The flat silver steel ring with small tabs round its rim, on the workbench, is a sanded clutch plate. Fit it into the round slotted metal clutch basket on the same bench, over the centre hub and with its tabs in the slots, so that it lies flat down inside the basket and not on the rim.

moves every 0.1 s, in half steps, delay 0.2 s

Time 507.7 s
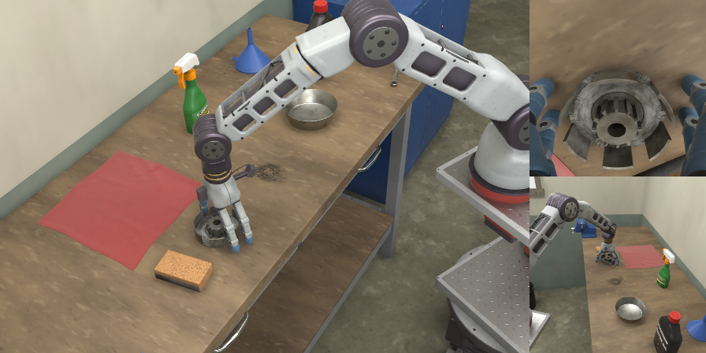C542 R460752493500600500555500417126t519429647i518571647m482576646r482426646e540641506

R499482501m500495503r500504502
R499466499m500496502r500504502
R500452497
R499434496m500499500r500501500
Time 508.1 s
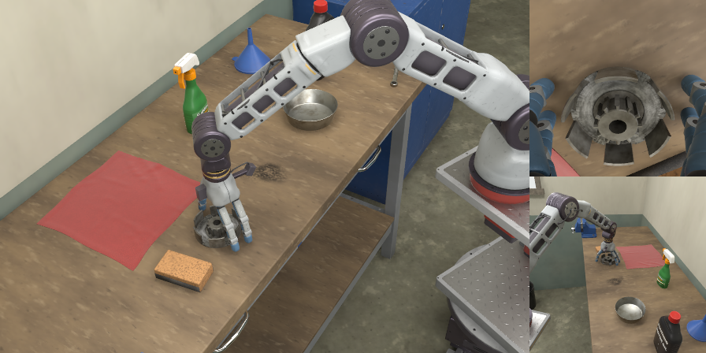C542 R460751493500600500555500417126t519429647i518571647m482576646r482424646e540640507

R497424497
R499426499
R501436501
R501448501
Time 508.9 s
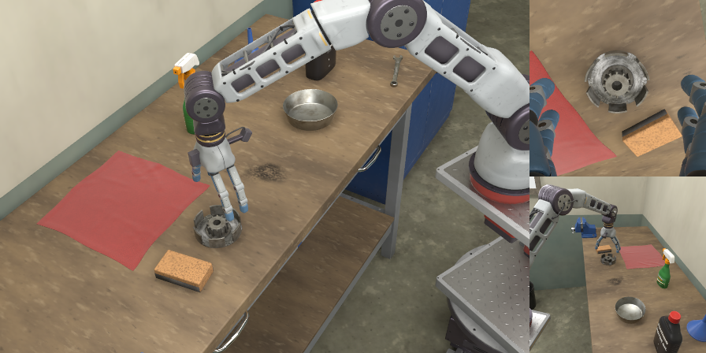C542 R459726493500600500555500417126t519429647i518571647m482574647r482426647e547632508

hold
hold
hold
hold
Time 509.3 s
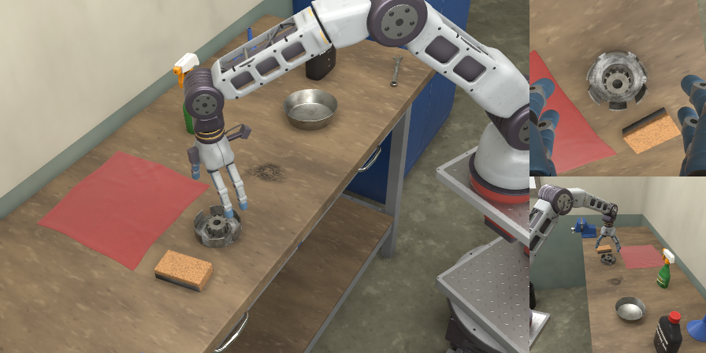C542 R459725493500600500555500417126t519429647i518571647m482574647r482426647e547631508

hold
hold
hold
hold
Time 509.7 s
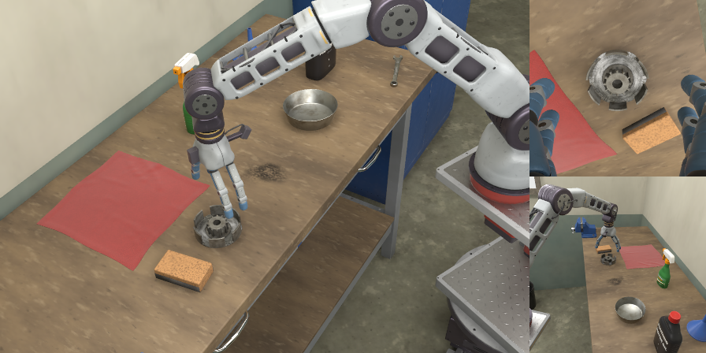C542 R459725493500600500555500417126t519429647i518571647m482574647r482426647e547631508

done
